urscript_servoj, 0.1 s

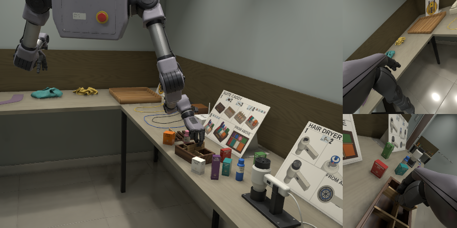R joints -28 19 88 -4 -96 153, 89 -493 80, -6 -9 -99, -84 -53 10, 0, tips 15 41 124, 21 53 126, 5 54 125, -12 43 56, -28 40 51. L joints 23 23 87 24 -73 -1, 593 425 327, 0 0 -100, -100 0 0, 96, tips 15 12 123, 26 -105 124, 5 -106 125, -16 -106 122, -40 -102 103. Torso joints 678. Base. Camera -1449 -273 668, 96 -5 -28, -4 -100 5
servoj([-0.4880, 0.3371, 1.5371, -0.0679, -1.6825, 2.6693]) # right
rq_move(255) # right
set_thumb([0.015, 0.041, 0.124]) # right
set_index([0.021, 0.053, 0.126]) # right
set_middle([0.005, 0.054, 0.125]) # right
set_ring([-0.012, 0.043, 0.056]) # right
set_little([-0.028, 0.040, 0.051]) # right
servoj([0.3971, 0.4086, 1.5270, 0.4132, -1.2818, -0.0181]) # left
rq_move(0) # left
set_thumb([0.015, 0.012, 0.123]) # left
set_index([0.026, -0.105, 0.124]) # left
set_middle([0.005, -0.106, 0.125]) # left
set_ring([-0.016, -0.106, 0.122]) # left
set_little([-0.040, -0.102, 0.103]) # left
set_torso([0.678])
set_base([0.000, 0.000, 0.0000])

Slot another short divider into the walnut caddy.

servoj([-0.4744, 0.3446, 1.5224, -0.0408, -1.6930, 2.6480]) # right
set_thumb([0.020, 0.074, 0.106]) # right
set_index([0.019, 0.034, 0.116]) # right
set_middle([0.005, 0.038, 0.116]) # right
set_ring([-0.012, 0.042, 0.056]) # right
set_little([-0.027, 0.040, 0.051]) # right
servoj([0.3961, 0.4097, 1.5280, 0.4141, -1.2821, -0.0178]) # left
set_base([0.000, 0.000, -0.0001])
